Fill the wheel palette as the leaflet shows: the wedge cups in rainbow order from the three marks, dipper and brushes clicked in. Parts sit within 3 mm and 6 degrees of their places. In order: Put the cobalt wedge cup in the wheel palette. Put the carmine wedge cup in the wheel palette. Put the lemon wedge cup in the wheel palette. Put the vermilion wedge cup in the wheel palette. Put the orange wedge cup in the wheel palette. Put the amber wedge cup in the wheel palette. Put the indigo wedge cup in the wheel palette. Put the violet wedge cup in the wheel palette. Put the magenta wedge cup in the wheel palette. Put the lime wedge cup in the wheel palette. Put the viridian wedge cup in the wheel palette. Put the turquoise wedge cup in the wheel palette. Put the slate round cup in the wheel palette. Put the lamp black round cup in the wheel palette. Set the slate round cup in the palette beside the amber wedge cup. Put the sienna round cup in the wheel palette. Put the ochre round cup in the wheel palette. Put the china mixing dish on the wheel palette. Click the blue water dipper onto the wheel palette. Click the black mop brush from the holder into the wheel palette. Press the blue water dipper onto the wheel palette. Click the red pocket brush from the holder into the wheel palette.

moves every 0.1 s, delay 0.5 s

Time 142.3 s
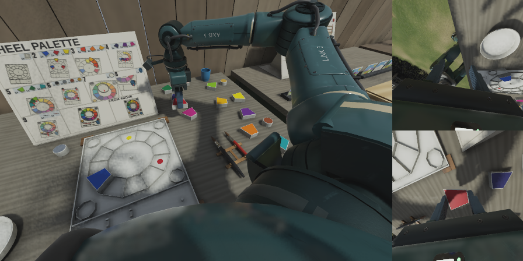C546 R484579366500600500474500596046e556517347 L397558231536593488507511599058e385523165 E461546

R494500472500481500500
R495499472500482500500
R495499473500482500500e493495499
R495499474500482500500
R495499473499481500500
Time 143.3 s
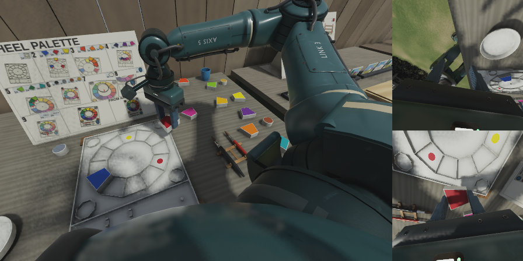C546 R477578337500600501419499558046e552515346 L398558231536593488507511599058e385523165 E461546

R493506473500485500500
R494515480499491500500
R497523487
R500523494
R500518497500500500500
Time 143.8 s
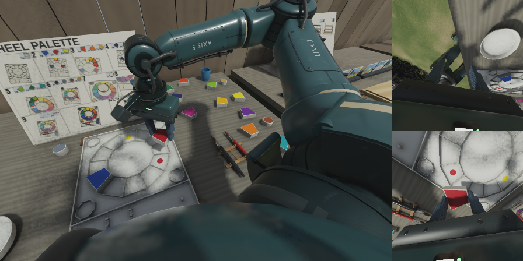C546 R475578323500600500404500527046e546514347 L397558231536593488507511599058e385523165 E461546

R500510500
R500504500
hold
hold
R499501500
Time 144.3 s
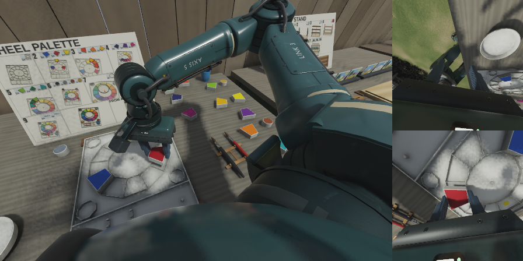C546 R473587313500600500401500513046e538516348 L397559231536593488507511599058e385523164 E461546

R499501499
R500502499
R500503499
R500504500
R500504500
R500503500
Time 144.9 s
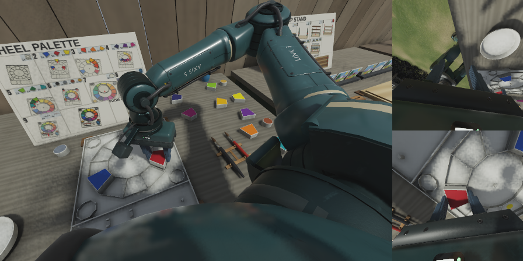C546 R472590313500600500401500513046e537518348 L397559231536593488507511599058e385523164 E461546

R500503500
hold
hold
hold
R500500500500500500511
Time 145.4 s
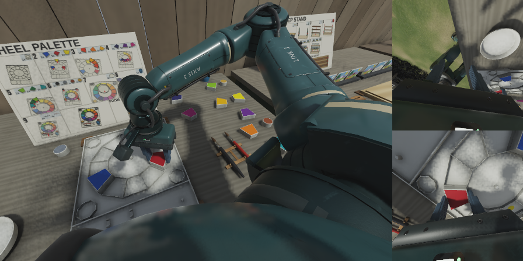C546 R472592313500600500401500513046e536519348 L397559231536593488507511599058e385523164 E461546

hold
hold
hold
R500499500
R500496500
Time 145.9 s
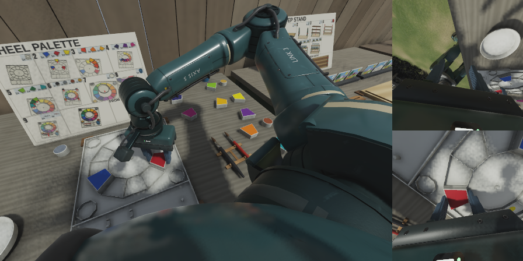C546 R472592313500600500401500513046e536519348 L397559231536593488507511599058e385523164 E461546

R500492500
R500490499
R500488499e502491497
R500485500
R500487501
hold
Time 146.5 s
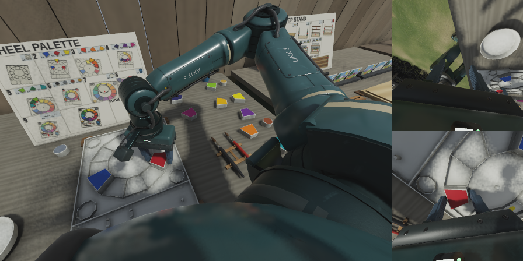C546 R472591313500600500401500513057e537518348 L397559231536593488507511599058e385523164 E461546

R500499500
hold
hold
R505499505500501500509
R510498510500502500500
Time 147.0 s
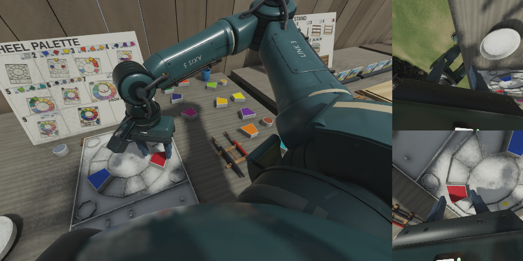C546 R472584313500600500401500513057e538515347 L397558231536593488507511599058e385523165 E461546

R513497513500507500500
R513497514500512500500
R514497516500516500500
R515497517500518500500
R516497518500519500500
R516496518500519499500
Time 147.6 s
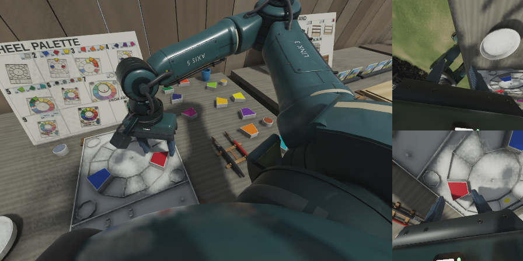C546 R474584315500600500401500515066e541515347 L397558231536593488507511599058e385523165 E461546

R515496518500519499500e521499496
R514496518500519500500
R515497518501519500500
R515497517501519500500
R515496517500519500500
